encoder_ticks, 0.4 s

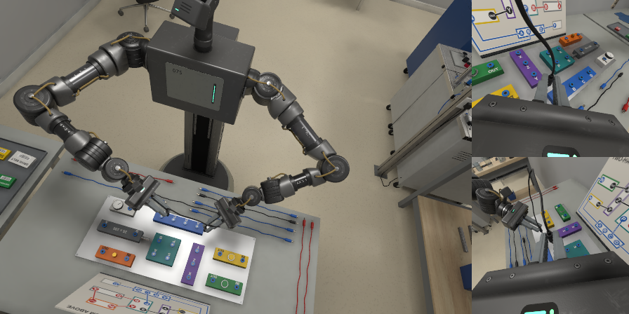R joints 88 28 -100 104 -19 -2 -94, 557 46 1064, 20 84 -49, 97 -24 -1, 12. L joints 62 60 -97 120 -1 -22 -110, 527 195 939, 62 -61 -50, -70 -72 0, 11. Torso joints 780. Base. Camera 885 224 1986, -56 0 -83, -24 96 16
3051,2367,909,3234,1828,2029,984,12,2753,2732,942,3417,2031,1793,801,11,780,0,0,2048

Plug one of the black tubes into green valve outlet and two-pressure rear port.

2974,2223,892,3083,1884,1846,1025,0,2801,2713,947,3266,1993,1910,850,0,780,0,0,2048
